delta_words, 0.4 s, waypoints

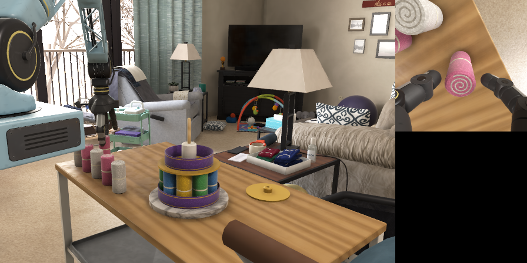R -371 379 1400, 0 100 0, -10 0 100, 59, tips 0 -42 176, 30 124 158, 0 40 178, -30 124 157. Camera 473, 0 24 97, 100 -1 0

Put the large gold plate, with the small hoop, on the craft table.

R left 1 up 20 near 1 open 5t500497500i500502498m500502500r500500500
